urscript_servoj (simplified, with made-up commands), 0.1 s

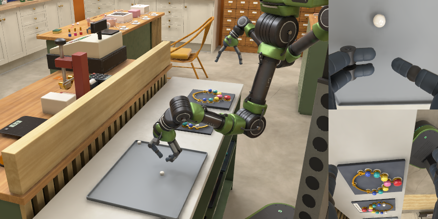R joints 9 42 76 35 -93 153, 700 -230 992, -14 22 -97, -84 -54 0, 126, tips 0 -75 146, 12 74 147, -12 74 147. L joints 79 7 110 32 -93 133, 219 643 870, -1 -2 -100, 92 39 -2, 20, tips 0 19 129, 12 -18 131, -12 -18 130. Torso joints 595. Base. Camera -712 1380 1608, 72 -57 -41, -62 -79 0
right: servoj([0.1624, 0.7268, 1.3332, 0.6174, -1.6155, 2.6733])
right: rq_move(0)
right: set_thumb([0.000, -0.075, 0.146])
right: set_index([0.012, 0.074, 0.147])
right: set_middle([-0.012, 0.074, 0.147])
left: servoj([1.3855, 0.1267, 1.9269, 0.5599, -1.6308, 2.3186])
left: rq_move(215)
left: set_thumb([0.000, 0.019, 0.129])
left: set_index([0.012, -0.018, 0.131])
left: set_middle([-0.012, -0.018, 0.130])
set_torso([0.595])
set_base([0.000, 0.000, 0.0000])

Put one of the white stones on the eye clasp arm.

right: servoj([0.1625, 0.7272, 1.3322, 0.6171, -1.6152, 2.6727])
left: servoj([1.4413, 0.1845, 1.8203, 0.5594, -1.5984, 2.2715])
left: set_index([0.012, -0.018, 0.130])
set_base([0.000, 0.000, -0.0002])
